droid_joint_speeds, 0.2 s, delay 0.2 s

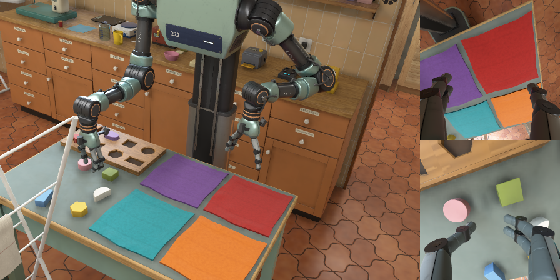R joints 7 -3 88 -3 -95 -75, 455 -219 885, 0 0 -100, 26 96 0, 47, tips 0 -33 146, 12 32 146, -12 31 146. L joints -38 39 142 27 -91 -85, 250 296 999, 11 0 -99, 42 91 5, 126, tips 0 75 145, 12 -74 147, -12 -74 147. Torso joints 890. Base. Camera 1459 678 1811, -79 -34 -52, -44 89 9

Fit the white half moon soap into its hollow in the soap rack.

[0.04, -0.05, -0.06, -0.07, 0.01, 0.00, 0.62, 0.000, 0.000, 0.000, 0.000, 0.000, 0.000, 0.000, 0.000, 0.000, 0.01, 0.16, -0.06, 0.13, 0.10, 0.08, 0.00, 0.000, 0.000, 0.000, 0.000, 0.000, 0.000, 0.000, 0.000, 0.000, 0.000, 0.055, 0.072, 0.00]
